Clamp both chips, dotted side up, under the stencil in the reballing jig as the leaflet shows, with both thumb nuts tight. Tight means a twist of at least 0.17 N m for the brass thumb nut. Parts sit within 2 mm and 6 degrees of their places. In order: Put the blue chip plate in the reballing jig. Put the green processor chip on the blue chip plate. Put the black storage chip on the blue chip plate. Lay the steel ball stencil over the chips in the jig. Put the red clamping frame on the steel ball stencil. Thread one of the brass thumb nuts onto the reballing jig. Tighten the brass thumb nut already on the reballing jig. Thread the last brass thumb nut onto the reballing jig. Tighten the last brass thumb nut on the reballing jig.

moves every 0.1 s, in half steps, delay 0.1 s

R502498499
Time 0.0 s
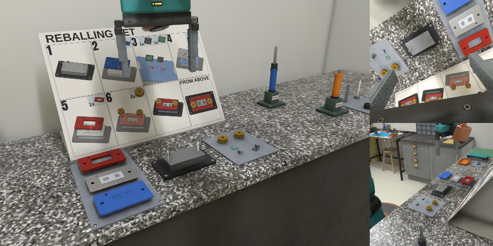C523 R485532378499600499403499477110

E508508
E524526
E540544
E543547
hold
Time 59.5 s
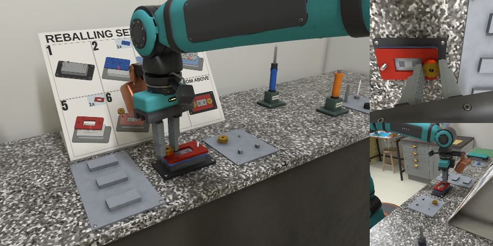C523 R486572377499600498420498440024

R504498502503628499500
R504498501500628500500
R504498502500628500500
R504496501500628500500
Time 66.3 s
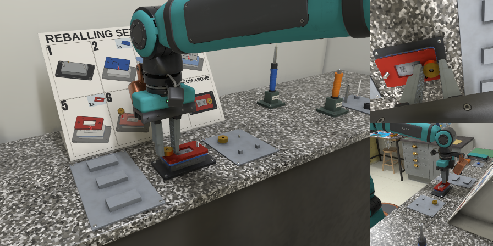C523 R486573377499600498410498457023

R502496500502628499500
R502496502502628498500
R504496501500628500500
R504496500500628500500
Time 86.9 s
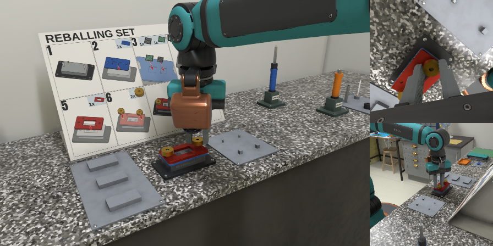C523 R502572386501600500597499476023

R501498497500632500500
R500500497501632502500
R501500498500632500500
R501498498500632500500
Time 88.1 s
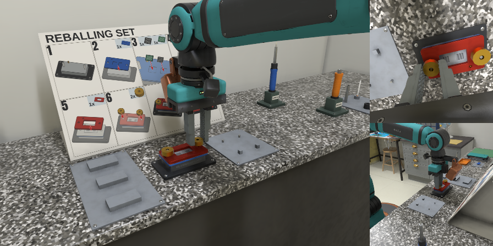C523 R502572386499600499408499461023

R501498496500632500500
R502498496500632500500
R501498496498632500500
R501498497498630501500
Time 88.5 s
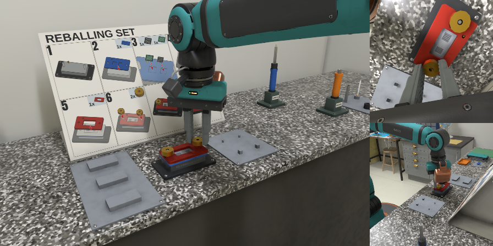C523 R502572386499600501409498542023

R502498496498632501500
R501498496500632500500
R502498497500632500500
R501498496498632499500
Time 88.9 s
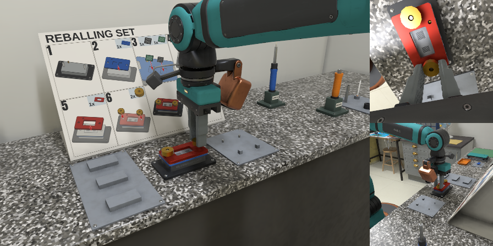C523 R502572386499600502470498595023

R500498498498632502500
R500498498498624500500
R501498497500586500500
hold
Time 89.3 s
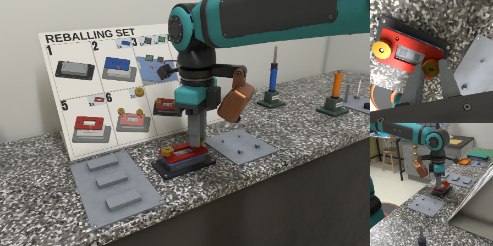C523 R502572386500600502549498587023

hold
hold
hold
R500500497498456501514
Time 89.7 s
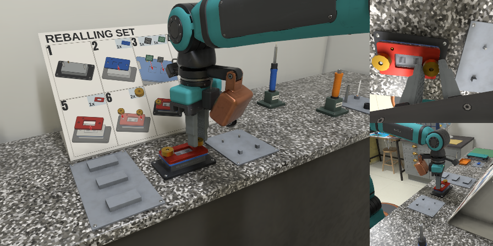C523 R502572386501600502564498577023

R500500497498410501508
R500500497500376500500
R502498499500372500500
R502496499502372499500
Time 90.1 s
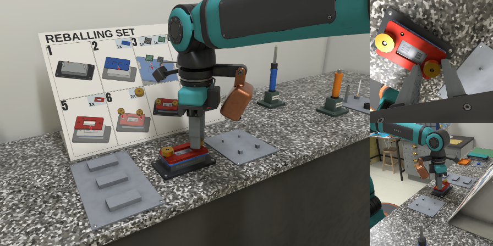C523 R502572386500600501516499599031

R502498500500372500500
R500498498502372500500
R501498498500372500500
R501496498502372501500
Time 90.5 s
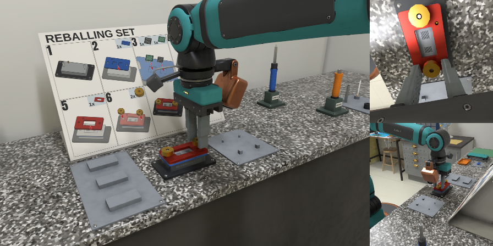C523 R502572386499600501440499580031

R503496500500372500500
R502496499500372500500
R502498499500372500500
R502498498500372502500
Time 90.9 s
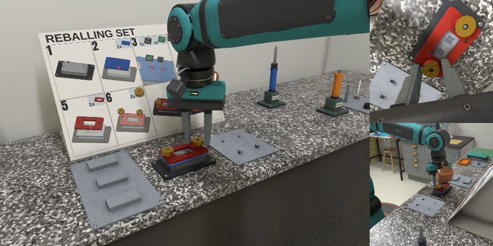C523 R502572386499600500401499511031

R502498498500372502500
R502496498500372500500
R501498498500372500500
R501498498500372500500
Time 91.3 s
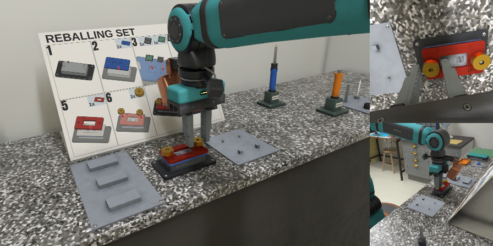C523 R502572386500600499423499436031

R501498499500372500500
R503498498500372500500
R503498497500372500500
R502498498500372500500
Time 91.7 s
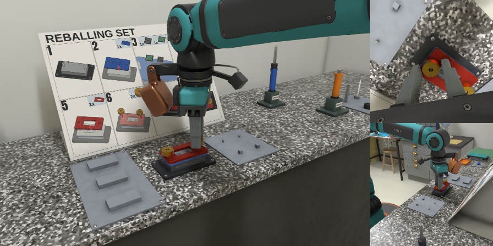C523 R502572386501600499494499400031

R502496498500372500500
R502496500500374500500
R503498499500374500500
R501498498500372500500
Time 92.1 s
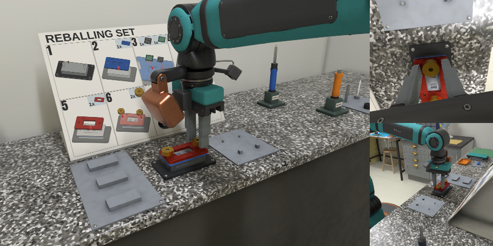C523 R502572386501600500567499426031

R501498499500372500500
R502496499500372500500
R502496499500380500500
R502498498500416498500
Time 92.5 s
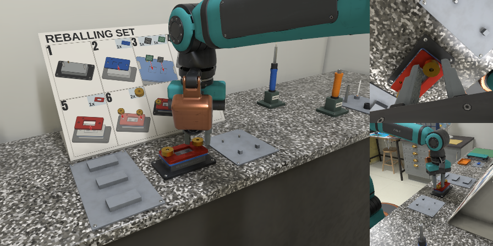C523 R502572386501600501600499497031

hold
hold
R500496498500500500500
hold
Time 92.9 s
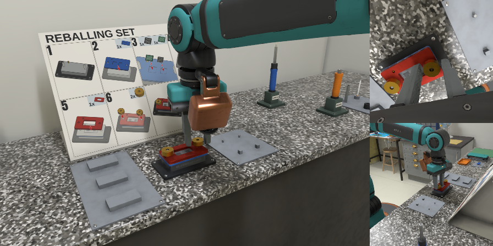C523 R502572386501600501597499524031

R502498499500508500469
R502498499500546500500
R500498500500588502500
R500498500500618502500
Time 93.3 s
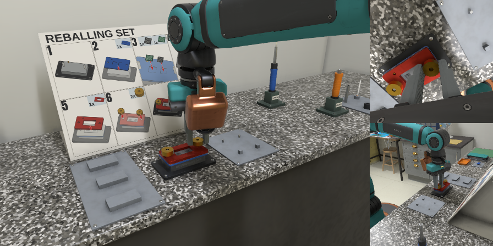C523 R502572386501600501600498509023

R500498500500626502500
R502498500500628500500
R502498499500628500500
R502498499500628500500
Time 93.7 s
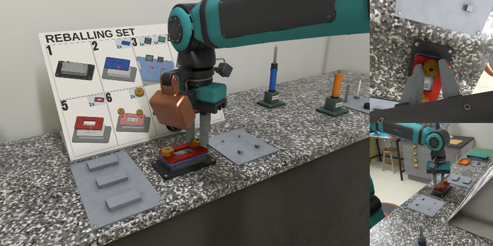C523 R502572386501600499577499436023

R501498499500628500500
R501498498500628500500
R501498498500628500500
R502498498500628500500
